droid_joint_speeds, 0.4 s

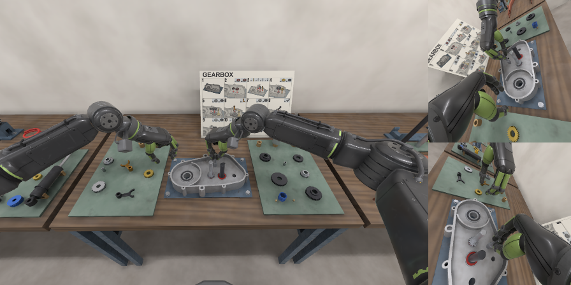R joints 78 29 -83 88 84 -51 -2, 529 -2 81, -2 7 -100, 49 87 5, 0, tips 16 35 124, 24 50 125, 6 48 125, -10 43 56, -22 42 51. L joints 70 53 -68 102 89 -62 -15, 496 169 107, 0 0 -100, -51 86 0, 34, tips 15 -22 124, 24 -71 125, 6 -71 125, -10 -40 66, -22 -39 59. Torso joints 337. Base. Head 0 43. Camera 106 1 543, 73 0 -68, 0 -100 0

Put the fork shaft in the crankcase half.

[-0.01, 0.00, 0.00, -0.01, -0.01, 0.01, -0.01, 1.00, 0.000, 0.000, 0.000, 0.000, 0.000, 0.000, 0.000, 0.000, 0.000, 0.000, 0.000, 0.000, 0.000, 0.000, 0.000, 0.00, 0.00, 0.00, 0.00, 0.00, 0.00, 0.00, 0.65, 0.000, 0.000, 0.000, 0.000, 0.000, 0.000, 0.000, 0.000, 0.000, 0.000, 0.000, 0.000, 0.000, 0.000, 0.000, 0.000, 0.000, 0.000, 0.000, 0.00, 0.00]
